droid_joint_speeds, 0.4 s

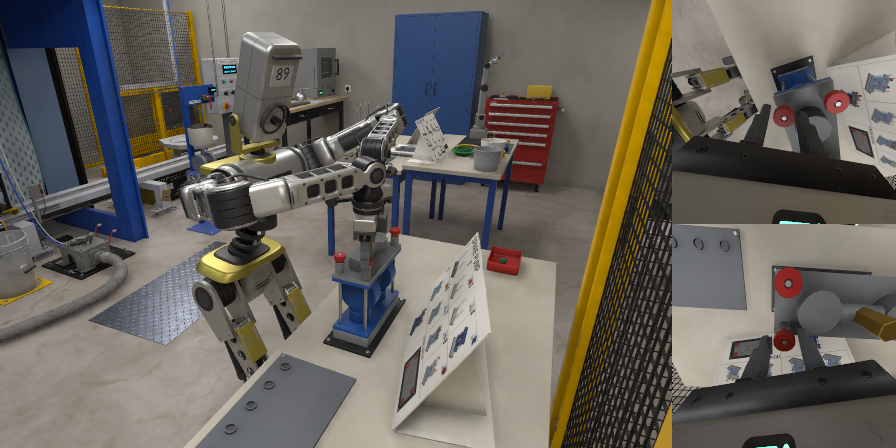R joints 106 29 -93 93 -76 94 -140, 454 -102 245, 0 0 -100, -39 92 0, 37. L joints 121 32 -105 114 -65 82 143, 363 90 246, 0 0 -100, 92 -40 0, 37. Torso joints 382. Base. Camera 877 -859 696, -51 77 -39, 83 55 -1

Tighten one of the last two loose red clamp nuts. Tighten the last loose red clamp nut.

[0.09, 0.00, -0.12, 0.00, 0.08, -0.09, 1.48, 0.82, -0.19, 0.03, 0.20, -0.02, -0.11, 0.15, -1.47, 0.82, 0.003, 0.000, 0.000, 0.000]
